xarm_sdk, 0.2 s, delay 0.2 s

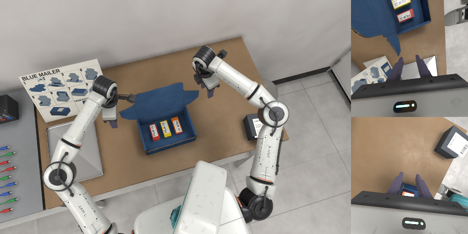R 538 -260 195, -3 -16 -99, -98 -17 6, 44. L 527 156 202, -3 10 -99, -98 20 5, 44. Base. Camera 97 40 1181, 35 -12 -93, -31 -95 1
right.set_servo_cartesian([537.9, -260.3, 195.3, 176.5, -8.8, -79.6])
right.set_gripper_position(293)
left.set_servo_cartesian([526.9, 155.8, 202.4, 177.2, 5.6, -102.0])
left.set_gripper_position(291)
base.move(0.0, 0.0, 0.0)

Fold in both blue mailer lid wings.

right.set_servo_cartesian([554.6, -252.5, 202.7, 176.7, -11.0, -89.6])
left.set_servo_cartesian([559.2, 154.2, 204.9, 177.1, 10.8, -91.0])
